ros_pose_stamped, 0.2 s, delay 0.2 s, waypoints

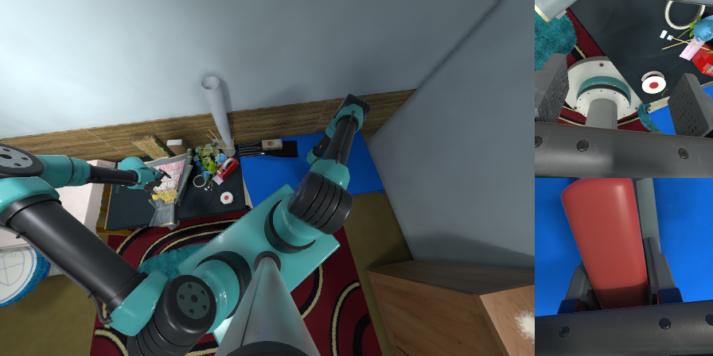R 166 -543 31, 0 0 -100, -90 44 0, 36. L 593 216 299, 1 0 -100, 35 -94 0, 94. Camera 14 -34 1165, 29 -22 -93, -61 -79 0
right_pose: {position: {x: 0.1662, y: -0.5430, z: 0.0313}, orientation: {x: 0.531, y: -0.848, z: 0.000, w: 0.000}}
right_gripper: {position: 0.0355}
left_pose: {position: {x: 0.5928, y: 0.2157, z: 0.2993}, orientation: {x: 0.984, y: 0.176, z: 0.004, w: 0.002}}
left_gripper: {position: 0.0940}

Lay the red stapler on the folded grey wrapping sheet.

right_pose: {position: {x: 0.1663, y: -0.5430, z: 0.0243}, orientation: {x: 0.531, y: -0.848, z: 0.000, w: 0.000}}
right_gripper: {position: 0.0309}
left_pose: {position: {x: 0.5928, y: 0.2158, z: 0.2992}, orientation: {x: 0.985, y: 0.171, z: 0.003, w: 0.001}}
